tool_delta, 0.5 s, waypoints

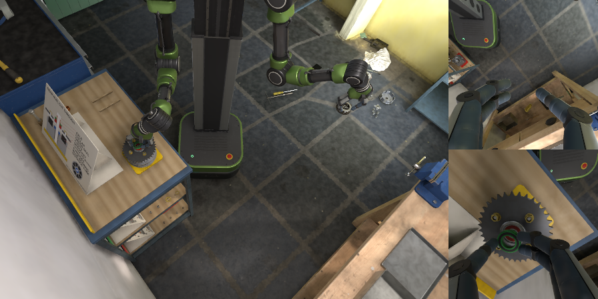R -279 1187 605, -13 99 -1, 99 13 2, 32, tips 0 -50 147, 12 -1 141, -12 -1 140. L 628 1047 752, 0 100 0, 100 0 -2, 40, tips 0 29 145, 12 -28 147, -12 -28 146. Base. Camera 2176, 6 89 45, 100 -7 0

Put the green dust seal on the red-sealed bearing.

R502502502500501500485t500507500i500497498m500496498 L500500500500500500501t500500500i500500500m500500500 B500500500
